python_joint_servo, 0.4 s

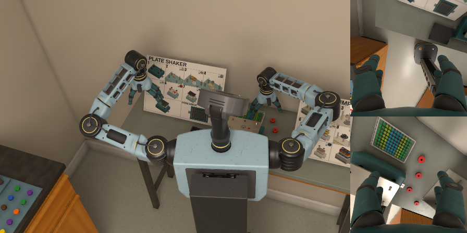R joints 91 39 -98 91 -91 82 -53, 515 -167 127, 2 -1 -100, 26 -97 1, 112, tips 18 -66 131, 19 66 131, -19 66 131, -19 -66 131. L joints 110 77 -79 113 -73 116 -50, 379 347 345, 0 0 -100, 0 -100 0, 112, tips 19 66 131, 19 -66 131, -19 -66 131, -19 66 131. Torso joints 780. Base. Camera -830 -96 1638, 64 17 -75, 12 -98 -12
right.servo_j([1.581, 0.679, -1.718, 1.587, -1.582, 1.423, -0.920])
right.gripper.move(0.112)
right.move_thumb(0.018, -0.066, 0.131)
right.move_index(0.019, 0.066, 0.131)
right.move_middle(-0.019, 0.066, 0.131)
right.move_ring(-0.019, -0.066, 0.131)
left.servo_j([1.918, 1.352, -1.386, 1.968, -1.277, 2.017, -0.880])
left.gripper.move(0.112)
left.move_thumb(0.019, 0.066, 0.131)
left.move_index(0.019, -0.066, 0.131)
left.move_middle(-0.019, -0.066, 0.131)
left.move_ring(-0.019, 0.066, 0.131)
torso.move(0.780)
base.move(0.000, 0.000, 0.000)

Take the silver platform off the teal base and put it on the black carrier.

right.servo_j([1.591, 0.599, -1.726, 1.686, -1.581, 1.426, 0.294])
right.move_ring(-0.019, -0.067, 0.131)
left.servo_j([1.916, 1.354, -1.387, 1.971, -1.278, 2.014, -0.881])
torso.move(0.781)
